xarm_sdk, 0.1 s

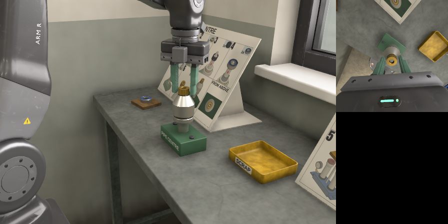R 517 80 160, 0 0 -100, 50 -87 0, 38. Base. Camera 28 -523 425, 54 74 -39, 81 -59 0
arm.set_servo_cartesian([516.6, 79.9, 160.4, 179.9, 0.1, 30.0])
arm.set_gripper_position(296)
base.move(0.0, 0.0, 0.0)

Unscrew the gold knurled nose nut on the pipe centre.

arm.set_servo_cartesian([516.1, 80.0, 160.6, 179.9, 0.1, 30.0])
arm.set_gripper_position(2)
base.move(0.0, -0.2, 0.0)
